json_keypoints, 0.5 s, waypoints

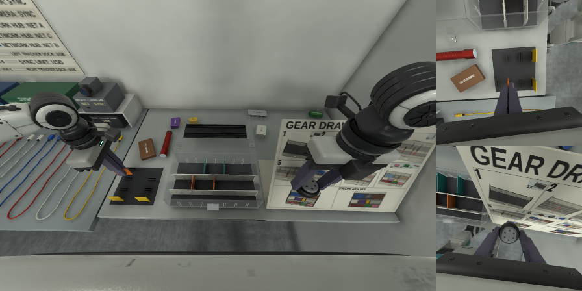R 299 -234 156, 0 0 -100, 0 -100 0, 56. L 384 331 68, 0 0 -100, -100 -7 0, 2. Base. Head 0 52. Camera 145 0 516, 62 0 -79, 0 -100 0
{"right": {"points": [298.9, -233.9, 276.3, 299.2, -195.9, 156.3, 299.1, -271.9, 156.3]}, "left": {"points": [383.0, 330.6, 188.4, 372.8, 329.9, 68.4, 394.5, 331.5, 68.5]}, "base": [0.0, 0.0, 0.000], "head": [0.001, 0.907]}

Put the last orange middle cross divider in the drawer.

{"right": {"points": [298.9, -234.0, 276.5, 299.2, -199.3, 156.6, 299.1, -268.4, 156.5]}, "left": {"points": [376.8, 268.7, 220.9, 367.4, 265.6, 100.9, 386.2, 272.4, 100.9]}, "base": [0.1, 0.0, 0.000], "head": [0.003, 0.906]}
